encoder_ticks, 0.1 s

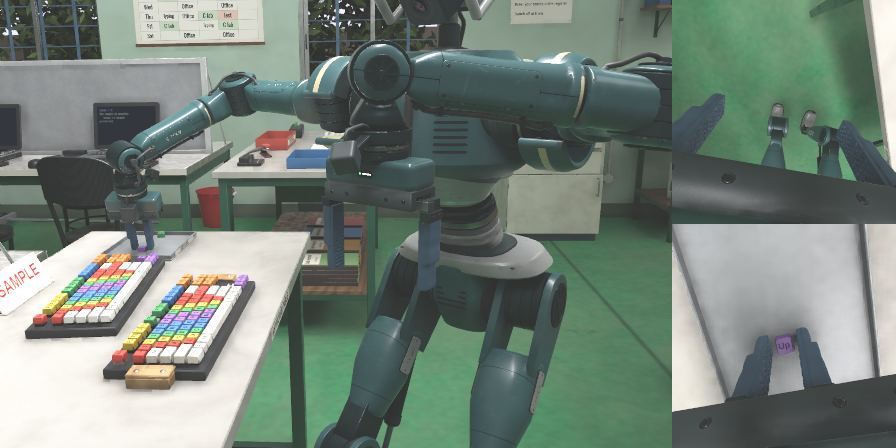R joints 71 100 -94 88 -97 77 -44, 240 -647 822, -21 -14 -97, -57 82 0, 25. L joints 97 39 -87 88 -85 98 -130, 509 193 998, 0 0 -100, 0 -100 0, 110. Torso joints 355. Base. Camera 1074 595 1224, -75 -61 -25, -63 78 -2
2853,3186,974,3055,947,2923,1548,25,3153,2488,1062,3048,1085,3162,567,110,355,0,0,2048

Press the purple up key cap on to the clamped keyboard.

2851,3184,972,3052,948,2919,1548,11,3153,2488,1062,3048,1085,3162,567,110,355,0,0,2048
